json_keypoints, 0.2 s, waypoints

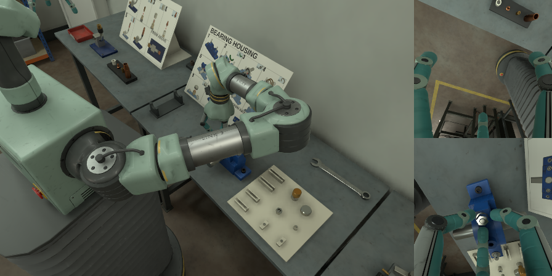R 438 -195 97, 0 0 -100, 52 -85 0, 27, tips 0 -22 147, 19 11 147, -18 10 146. L 379 555 324, 0 0 -100, 65 -76 0, 142, tips 0 82 147, 71 -41 147, -71 -41 147. Base. Camera -93 -565 792, 52 41 -75, 62 -78 0
{"right": {"points": [438.4, -194.3, 216.5, 425.7, -175.0, 96.5, 450.0, -214.7, 96.6], "thumb": [0.0, -21.6, 146.7], "index": [18.6, 10.7, 146.8], "middle": [-18.1, 10.3, 146.2]}, "left": {"points": [378.8, 555.5, 444.2, 431.3, 493.5, 324.3, 326.0, 616.8, 324.0], "thumb": [0.0, 82.0, 146.6], "index": [71.1, -41.0, 146.5], "middle": [-71.1, -41.0, 146.5]}, "base": [0.0, 0.0, 0.000]}

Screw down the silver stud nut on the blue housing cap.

{"right": {"points": [438.7, -194.5, 216.5, 428.2, -179.3, 96.5, 447.7, -211.0, 96.5], "thumb": [0.0, -16.6, 146.7], "index": [13.6, 7.7, 146.8], "middle": [-14.1, 8.3, 147.2]}, "left": {"points": [378.1, 554.8, 444.7, 430.6, 492.9, 324.8, 325.3, 616.1, 324.6]}, "base": [0.0, -0.1, 0.000]}
